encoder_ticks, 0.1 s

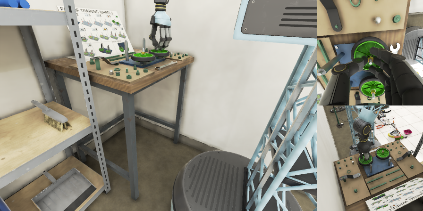R joints -14 50 -50 115 57 45 118, 594 -250 884, 0 0 -100, -98 18 0, 13, tips 0 -18 175, 30 7 177, 0 18 178, -30 7 177. Torso joints 530. Base. Camera 146 586 1012, 40 -78 -49, -88 -48 3
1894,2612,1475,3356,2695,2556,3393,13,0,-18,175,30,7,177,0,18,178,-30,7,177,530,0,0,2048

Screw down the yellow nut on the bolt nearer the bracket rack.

1893,2612,1475,3356,2694,2556,3391,15,0,-19,175,30,8,177,0,19,178,-30,8,177,530,0,0,2048
